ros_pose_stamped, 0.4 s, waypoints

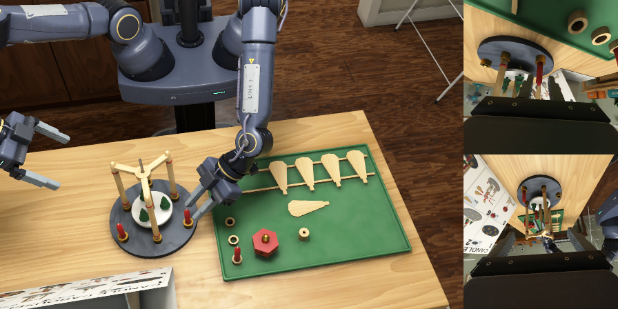R 537 -333 257, 9 70 -70, -99 12 -1, 110. L 595 -62 84, 24 -66 -71, 94 34 0, 30. Base. Camera 1182 -77 1082, -59 10 -80, 16 99 1
right_pose: {position: {x: 0.5368, y: -0.3327, z: 0.2566}, orientation: {x: -0.612, y: 0.691, z: 0.253, w: 0.290}}
right_gripper: {position: 0.1096}
left_pose: {position: {x: 0.5955, y: -0.0622, z: 0.0835}, orientation: {x: 0.531, y: 0.756, z: -0.219, w: 0.313}}
left_gripper: {position: 0.0299}
base: {forward: 0.0000, left: 0.0000, turn_left: 0.000}

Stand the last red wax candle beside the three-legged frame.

right_pose: {position: {x: 0.5368, y: -0.3328, z: 0.2565}, orientation: {x: -0.612, y: 0.691, z: 0.253, w: 0.290}}
left_pose: {position: {x: 0.6121, y: -0.0131, z: 0.1076}, orientation: {x: 0.345, y: 0.857, z: -0.142, w: 0.355}}
